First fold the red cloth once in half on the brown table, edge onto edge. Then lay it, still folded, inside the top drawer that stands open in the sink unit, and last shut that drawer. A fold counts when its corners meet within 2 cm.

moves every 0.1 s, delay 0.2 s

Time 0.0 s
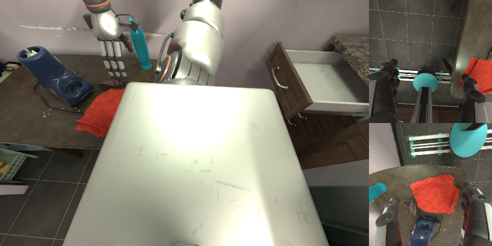C562 R449571358500600500493500400126t500425645i523574647m500574647r477574647e527512385 L350575255500600500507500600126t500576645i523426647m500426647r477426647e411513194 E414562

hold
E508499
E529497
E559493
E592490
E620487
E640485
E650484
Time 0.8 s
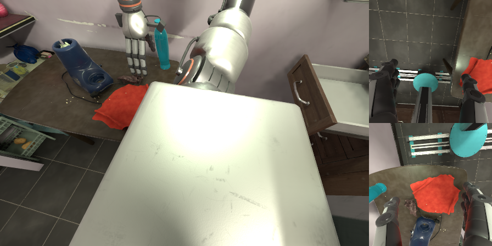C560 R483571367500600500467500406126t500425645i523574647m500574647r477574647e566512373 L361575295500600500533500594126t500576645i523426647m500426647r477426647e403513220 E430560

E649484
E637485
E615487
E585490
E550494
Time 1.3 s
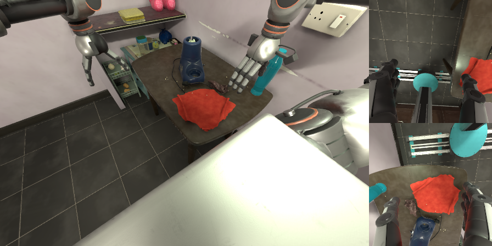C555 R582572343500600500410500456126t500425645i523574647m500574647r477574647e645513289 L444576377500600500590500544126t500576645i523426647m500426647r477426647e421515295 E474555

hold
hold
hold
hold
hold
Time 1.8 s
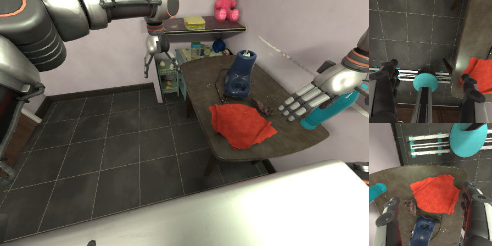C554 R604573322500600500402500478126t500425645i523574647m500574647r477574647e653514255 L478577387500600500598500522126t500576645i523426647m500426647r477426647e437515312 E487553

hold
B500499499
B500494491
B500484475
B500472458
B501463445
B503457437
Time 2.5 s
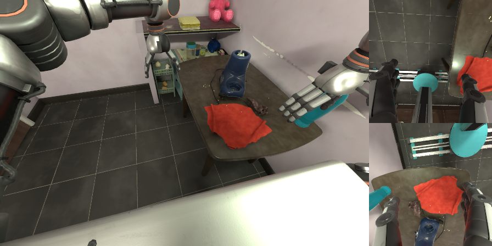C554 R605572322501600500402501478126t500425645i523574647m500574647r477574647e655514254 L479577387501600500598499522126t500576645i523426647m500426647r477426647e439515312 E488553

B505456435
B507459438
B508465446
B507473458
B505484474
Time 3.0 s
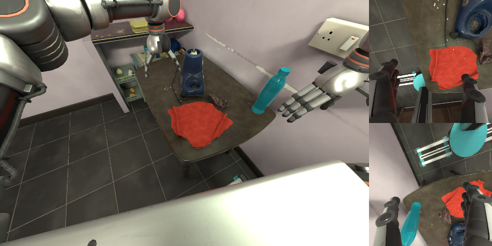C554 R605573322500600500402500478126t500425645i523574647m500574647r477574647e653514254 L479577387500600500598500522126t500576645i523426647m500426647r477426647e437515312 E488553

hold
hold
R491501502500493499500t500501500i500499500m500499500r500499500 L498502493500512499500t500499500i500501500m500501500r500501500 B500500500
R489506505500486500500t500506500i500494500m500494500r500494500 L504505488500524500500t500493500i500507500m500507500r500507500
R488510509500480501500t500512500i500488500m500488500r500488500 L510509486500534501500t500488500i500512500m500512500r500512500
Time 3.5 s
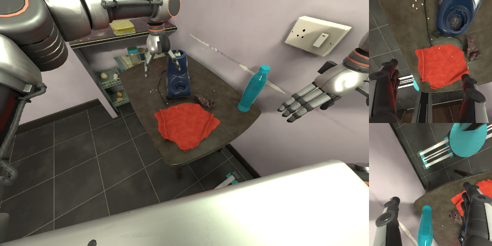C554 R605573322500600500403500477126t500425645i523574647m500574647r477574647e654514254 L479577387500600500598500520126t500576645i523426647m500426647r477426647e438515312 E488553

R485511511500476500500t500511500i500489500m500489500r500489500 L510511482500541500500t500489500i500511500m500511500r500511500e483499498
R479511511500473499500t500509499i500489499m500489499r500489499 L507511478500546499500t500490500i500511500m500511500r500511500e482499498
R476511511500471499500t500507499i500489499m500489499r500489499 L506510477500549499500t500493500i500511500m500511500r500511500e481503499
R477512513500471500500t500506500i500489500m500489500r500489500 L508511477500550500500t500494500i500511500m500511500r500511500e483506500
R479514513500471500500t500506500i500488500m500488500r500488500 L510513477500551500500t500494500i500511500m500511500r500511500e485508501
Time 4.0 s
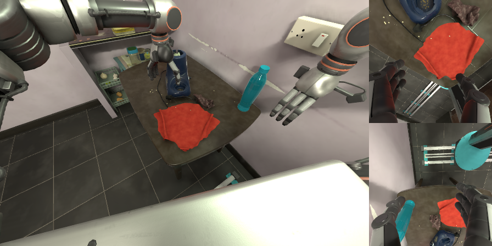C554 R594579328501600500425500434101t500438645i523557647m500557647r477557647e656526272 L483582376500600501580500440101t500561646i523443647m500443647r477443647e427515311 E488553

R480514513500470500500t500507500i500487500m500487500r500487500 L510513476499551500500t500493500i500511500m500511500r500511500e486509501
R478514513500470500500t500508500i500488500m500488500r500488500 L508514476499551500500t500492500i500511500m500511500r500511500e488511502
R479516514501470501500t500509500i500488500m500488500r500488500 L508516476499551499500t500491499i500511500m500511500r500511500e489512502
R481518515501470501500t500510500i500488500m500488500r500488500 L509518476499551500500t500491499i500512500m500512500r500512500e491513502
R483519516500470501500t500510500i500488500m500488500r500488500 L510518477500551500500t500490500i500512500m500512500r500512500e492514502
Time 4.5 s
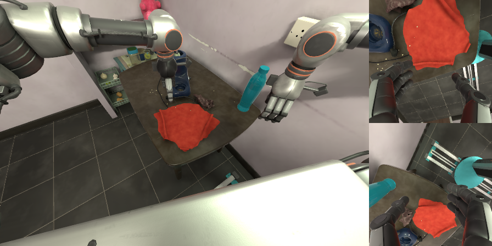C554 R583587335501600500473500404075t500447645i523540647m500540647r477540647e648516286 L488590362500600500496500400076t500553646i523459647m500459647r477459647e420520312 E488553

R483520516500470501500t500511500i500488500m500488500r500488500 L510519477500551500500t500490500i500512500m500512500r500512500e494515503
R482520515501470501500t500510500i500495500m500495500r500495500 L508519477500551500500t500490500i500511500m500511500r500511500e494515503
R482520515501470500500t500511500i500495500m500495500r500495500 L508520476499551500500t500489500i500506500m500506500r500506500e496515503
R483521516501470500500t500512499i500497500m500497500r500497500 L509520476499551500500t500488500i500504500m500504500r500504500e498515503
R484522517500471501500t500512499i500497500m500497500 L510520477500551500500t500488500e499515503
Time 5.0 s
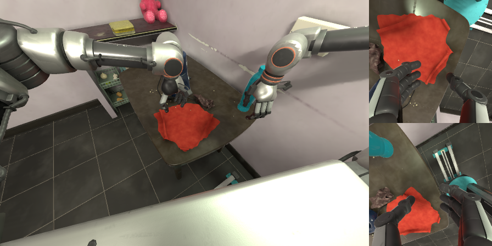C554 R573598343501600500529499404049t500461645i523527647m500527647r477527647e638511301 L493600349500600500415500448048t500540645i523474647m500474647r477474647e417528313 E488553

R485523517500471501500t500502500i500499500m500499500r500499500 L510522477500551500500t500498500m500502500r500502500e500516503
R486525517501470500500t500506499i500495499m500495499r500495499 L509524476500551500500t500494498i500504499m500504499r500504499e501516503
R487526518501470500500t500502500i500499500m500499500r500499500 L509525476499551500500t500497500i500501500m500500499r500500499e502516503
R487527518501470501500t500505500 L509526476500551500500t500496499i500501499m500501499r500501499e503515503
R487528518501470501500t500504500 L509527477500551500500t500490498i500504499m500504499r500504499
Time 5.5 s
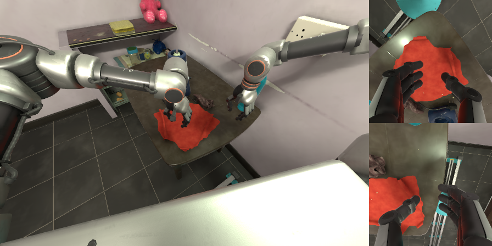C554 R565610351501600499573499431036t500469645i523523646m500523646r477523646e629513313 L498611338500600501405500532036t500531645i523477647m500477647r477477647e417534314 E488553

R488528519501471500500t500507498i500497499m500497499r500497499 L509526477500551500500t500484495i500507497m500508498r500508498
R489527518500472500500t500501500i500501500m500501500r500501500 L509525478500548500500t500500501i500499500m500499500r500499500
R490524516500474500500t500504500i500498500m500498500r500498500 L508523480500544500500t500503502i500496501m500496501r500496501
R492520514501479500500t500500501i500502501m500502501r500502501 L506519483500537500500e509507502
R494515511501484501500 L505515486500528500500t500503501
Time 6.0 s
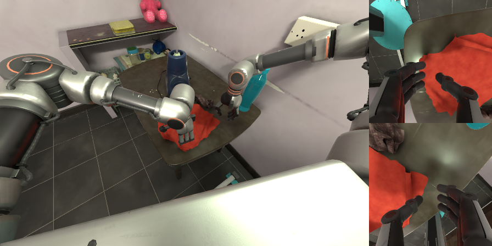C554 R557626361501600499599499484030t500475644i523522646m500522646r477522646e617522327 L503626324500600500477500597025t500523644i523479646m500479646r477479646e421545316 E488553

R496508506501491501500 L503508492500516500500
Rt500499500i500501500m500501500
R500500500 L500500500
hold
R501499498
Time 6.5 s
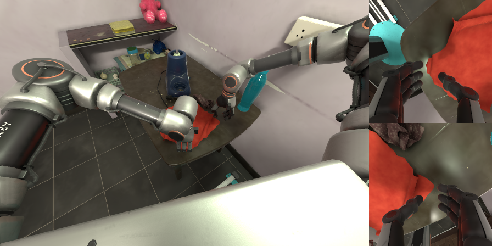C554 R555630364500600500600500499031t500475645i523523647m500523647r477523647e614525330 L505631321500600500505500600031t500525645i523476646m500477646r477477646e423546317 E488553

R505495489
R509490478
R513483467
R517479459e525480473
R519477454e525480469
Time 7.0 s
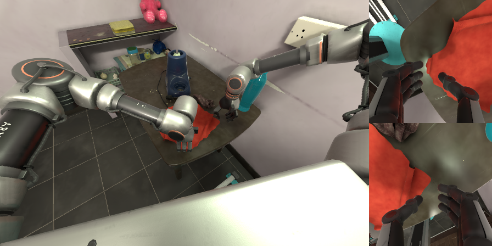C554 R559626355500600501600500499031t500475645i523524647m500524647r477523647e620521324 L505631321500600500504500600031t500526645i523476646m500477646r477477646e423546317 E488553

R519476452e531488464
R519477452
R518479455
R515483463
R511487473
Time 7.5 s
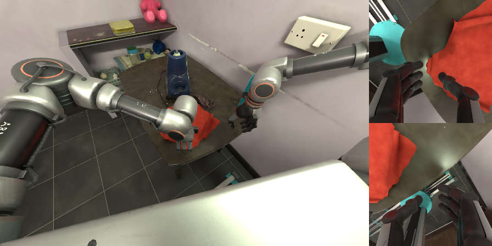C554 R569614330499600501600501499031t500475645i523524647m500524647r477523647e638516304 L505631321500600500504500600031t500526645i523476646m500477646r477477646e422546317 E488553

R506493486
R502498495
hold
hold
hold
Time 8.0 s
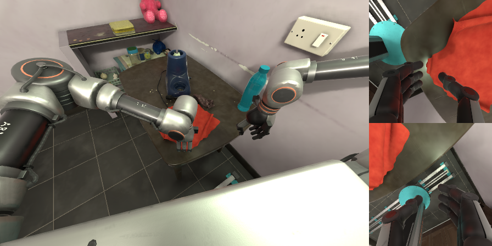C554 R572610323500600501600500499031t500475645i523524647m500524647r477523647e644519297 L505631321500600500504500600031t500526645i523476646m500477646r477477646e423546317 E488553

R501500501
R503499502500501500500
R506499504501503500500
R510499505501504500500
R513499506501505500500e508505488
R515500507502507500500e509506486
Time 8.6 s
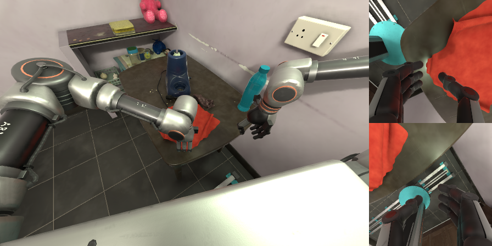C554 R574610324500600501600500496031t500475645i523524647m500524647r477523647e646521294 L505631321500600500504500600031t500526645i523476646m500477646r477477646e423546317 E488553

R516501508502508500500e512511484
R517502508501508501500e512516483
R517503508501508502500e512518482
R515505507501508502500e511522484
R512507507500508503500e511528486
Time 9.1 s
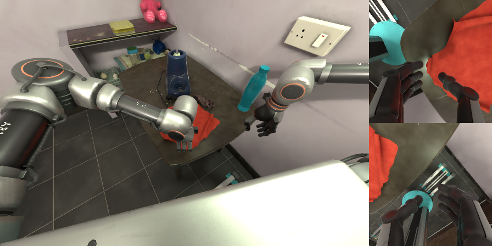C554 R582610328499600503599502484031t500475645i523524647m500524647r477523647e651526287 L505631321500600500504500600031t500526645i523476646m500477646r477477646e423546317 E488553

R509509507499507503500e509531490
R505511508499505504500e507533492
R500513508499504504500e504536497
R494513509499503504500e500538502
R488513510498501504500e497538510
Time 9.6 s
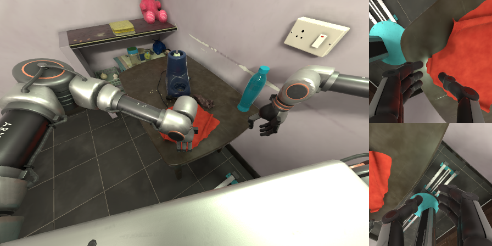C554 R587615332492600503595509471031t500475645i523524647m500524647r477523647e656545280 L505631321500600500504500600031t500526645i523476646m500477646r477477646e423546317 E488553

R484513510498499504500e492536515
R479511513498497503500e489534521
R475510512498495502500e487528525
R474506514499494501500e484522528
R473504514500494499500e482518530
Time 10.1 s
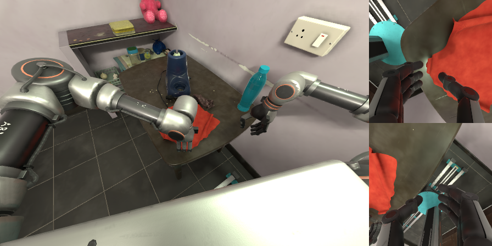C554 R579622338485599499595514471031t500475645i523524647m500524647r477523647e652564289 L505631321500600500504500600031t500526645i523476646m500477646r477477646e423546317 E488553

R473502513500493498500e480512532
R475500513501492497500e480507531
R477498513501492497500e479503530
R479496512501493496500e479499529
R482495511502493495500e481495526
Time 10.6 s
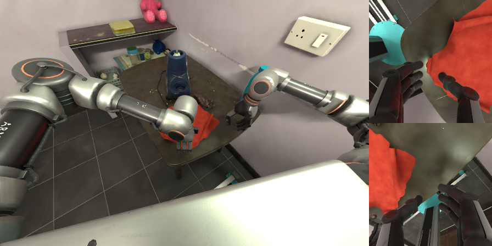C554 R565623345488599496598511484031t500475645i523524647m500524647r477523647e641570306 L505631321500600500504500600031t500526645i523476646m500477646r477477646e423546317 E488553

R484494510502494495500e483493523
R487494509502495496500e485493519
R490495508502496496500e488493515
R493496506502496497500e491493511
R495497504501497498500e493495508
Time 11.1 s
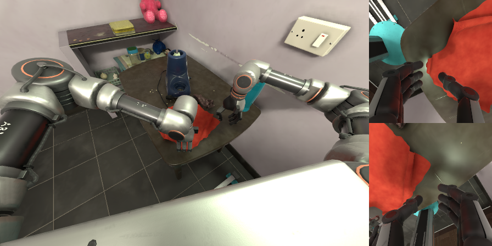C554 R556620351497600498600503496031t500475645i523524647m500524647r477523647e632567317 L505631321500600500504500600031t500526645i523476646m500477646r477477646e423546317 E488553

R498498503
R499499501500500499500
hold
hold
hold
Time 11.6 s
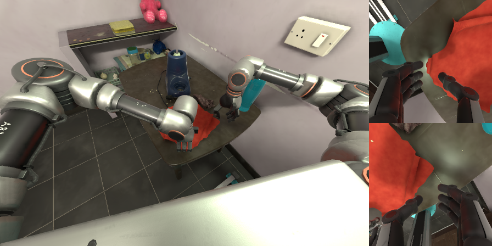C554 R554619353500600500600500499031t500475645i523524647m500524647r477523647e630565320 L505631321500600500504500600031t500526645i523476646m500477646r477477646e423546317 E488553

R500506505 L500503500
R501514509 L501506501
R501520513 L501508501
R501523515501500500500 L501509501
R500525516 L502511501
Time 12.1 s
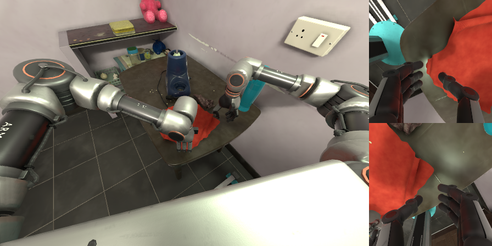C554 R554623355500600499600500499031t500475645i523524647m500524647r477523647e629567321 L505632321500600500504500600031t500526645i523476646m500477646r477477646e423548317 E488553

R500525517 L502512501
R501525516 L501512501
R501523513 L501512501
R500520508 L501513500
R500517505 L500512500
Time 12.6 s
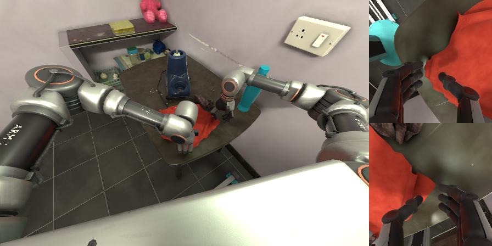C554 R555637364500600500600500499031t500475645i523524647m500524647r477523647e625573322 L506638321500600500504500600031t500526645i523476646m500477646r477477646e425552317 E488553

R501512503 L500510500
R500508501 L500508500
R500505500 L500505500
hold
hold
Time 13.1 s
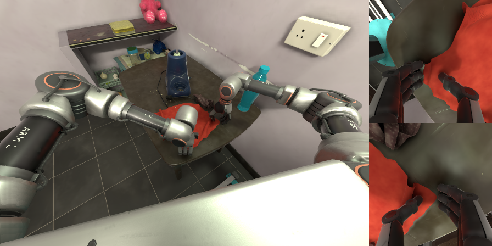C553 R555643367500600500600500499031t500475645i523524647m500524647r477524647e625575323 L506643322500600500504500600031t500525645i523477646m500477646r477477646e425555318 E488553

Lm500499501r500499501
Rt500500501 Li500499501
Ri500499500m500499500r500499500 Li500500501
R500504500t500504500i500495500m500495500r500495500 L500503501t500496500i500504500m500504500r500504500
R500502500t500505500 L500502501
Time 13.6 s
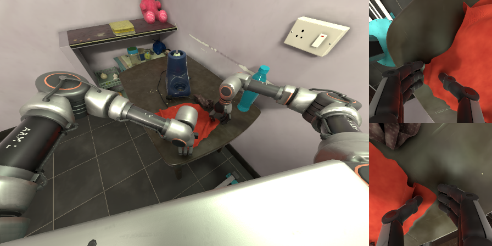C553 R555643367500600501600500499031t500475645i523524647m500524647r477524647e625575323 L506643322500600500504500600031t500526645i523477646m500477646r477477646e425555318 E488553

R500502500i500495500m500495500 Lt500495500i500505500m500505500r500505500
R500502500500500500500t500504500i500495500m500495500r500495500 L500502502t500496500i500505500m500505500r500505500
Rt500504500i500495500m500495500r500495500 Lt500496500i500504500m500504500r500504500
R500502500t500504500i500495500m500495500 Lt500496500i500504500m500505500r500505500
R499502500t500504500i500495500m500495500r500495500 Lt500496500i500504500m500504500r500505500
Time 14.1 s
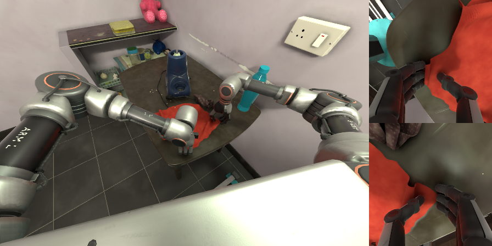C554 R554643366500600501600500499020t500480645i523517647m500518647r477518646e625575322 L506643322500600500504500600021t500521645i523482646m500482646r477482646e425555317 E488553

Rt500504500i500495500m500495500r500495500 L499502501t500496500i500504500m500504500
Rt500504500i500495500m500495500 Lt500496500i500504500m500504500r500505500
Rt500504501i500495500m500495500r500495500 L500502501t500496500i500504500m500504500r500504500
R499502500t500504501i500495500m500495500r500495500 L500502501t500496500i500504500m500504500r500504500
Rt500504500i500495500m500495500 L500502501i500504500m500504500r500505500
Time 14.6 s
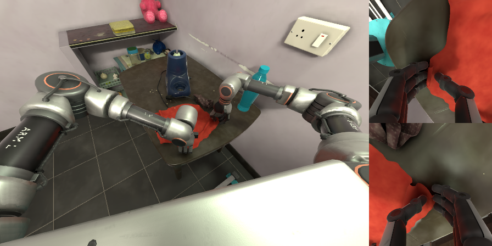C554 R554643366500600501600500499009t500484644i523511647m500511647r477512646e624575323 L506643322500600500504500600012t500517644i523487646m500487646r477488646e425555317 E488553

Rt500505500i500495500m500495500r500495500 Lt500496500i500504500m500504500
Rt500505500i500494500m500495500r500495500 Li500504500m500504500r500504500
Ri500494500m500494500r500495500 Lt500496500i500504500m500504500r500505500
Rt500499500r500495500 Li500504500m500504500
Rt500503498i500498499m500496498r500499499 Lt500496500i500504500m500505500r500505500
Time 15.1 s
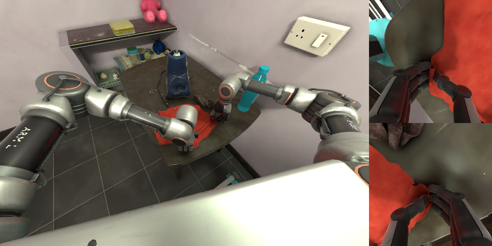C554 R554643366500600501600500499000t500489645i523504647m500506647r477506647e624575323 L506643323500600500504500600002t500512644i523492646m500493646r477493646e425555317 E488553

Rt500509496i500497498m500494497r500497498 L499502501t500496500i500505500r500504500
Rt500515494i500495497m500492496r500495497 Lt500501500i500505500m500506500
Rt500516493i500495497m500490496r500495498 Lt500496498i500501499m500504498r500502499
Lt500490496i500503498m500507497r500504498
L500503501t500485493i500504497m500509496r500506497
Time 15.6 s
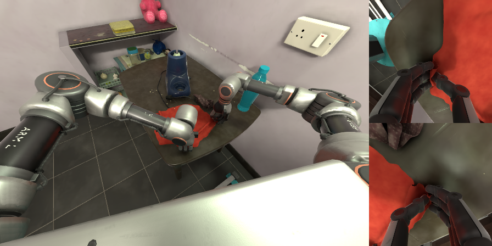C553 R554643366500600501600500499000t500489645i523499645m500506647r477501645e624575323 L506643323500600500504500600000t500511645i523498647m500494648r477499647e425555317 E488553

Ri500499500
Lt500486494i500503499
hold
hold
hold
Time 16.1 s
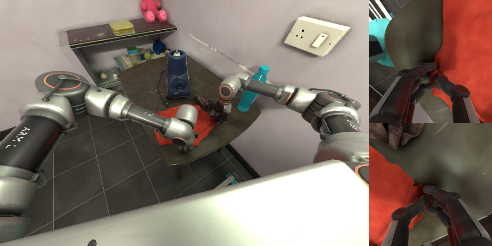C554 R554643366500600501600500499000t500490645i523495644m500506647r477497644e624575323 L506643323500600500504500600000t500510645i523502644m500493647r477505644e425555317 E488553

hold
hold
R499497502500503500500 L497495503500498500500
R496491504500506500500 L494487506500496500500
R491483507499510500500 L490477511500494500500
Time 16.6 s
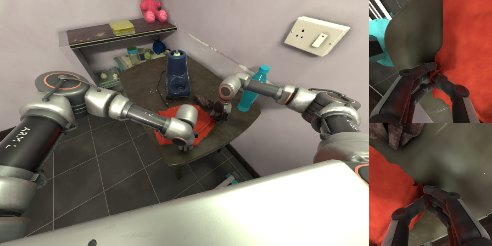C554 R554643366500600501600500499000t500490645i523495644m500507648r477497644e624575323 L506643323500600500504500600000t500510645i523503644m500493648r477505644e425554317 E488553

R488477509500514500500t500513494 L486471515500491500500i500501500
R487476510500516500500 L484469517500489500500
R486478510500516500500 L484471518500490500500
R489482510500514500500 L487477515499492500500t500488494e488481496
R492488507500510500500 L490483511499494500500r500501500e492486497
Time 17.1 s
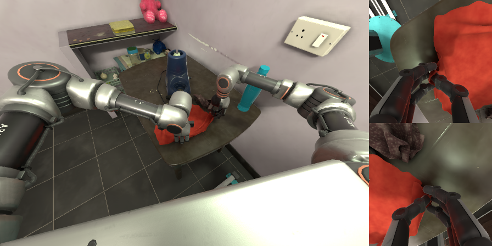C554 R548632371500600500597501476000t500491645i523495644m500508648r477497644e619572328 L499629330501600501489499599000t500508645i523504644m500492648r477505644e417545315 E488553

R496494503500505500500 L495491506500496500500
R498498501 Lm500513495
L500501500500500501500
hold
hold
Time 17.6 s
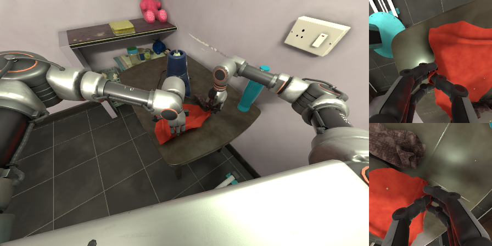C554 R545628373500600500593500464000t500491645i523495644m500508648r477497644e616571329 L495623334501600500481500598000t500508644i523504644m500491649r477506644e415541315 E488553

hold
hold
hold
hold
hold
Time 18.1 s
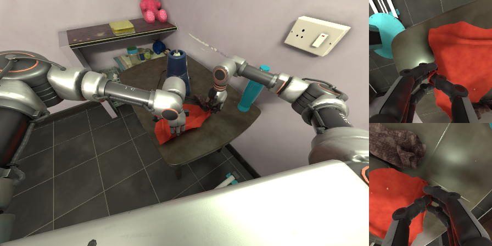C554 R545628373500600500593500464000t500491645i523495644m500508648r477497644e616571329 L495623334500600500481500598000t500507644i523504644m500491649r477506644e415541315 E488553

hold
hold
hold
hold
hold
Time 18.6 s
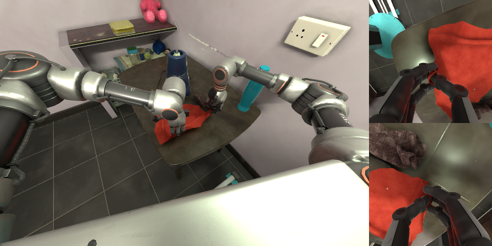C554 R545628373500600500593500464000t500491645i523495644m500508648r477497644e616571329 L495623334500600500481500598000t500507644i523504644m500491649r477506644e415541315 E488553

hold
hold
hold
hold
hold
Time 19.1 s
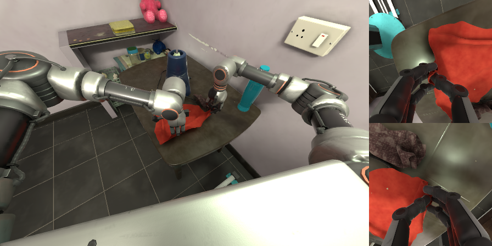C554 R545628373500600500593500464000t500491645i523495644m500508648r477497644e616571329 L495623334500600500481500598000t500507644i523504644m500491649r477506644e415541315 E488553

hold
hold
hold
hold
hold
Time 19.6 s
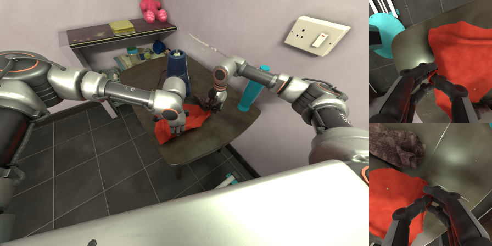C554 R545628373500600500593500464000t500491645i523495644m500508648r477497644e616571329 L495623334500600500481500598000t500507644i523504644m500491649r477506644e415541315 E488553

hold
hold
hold
hold
hold
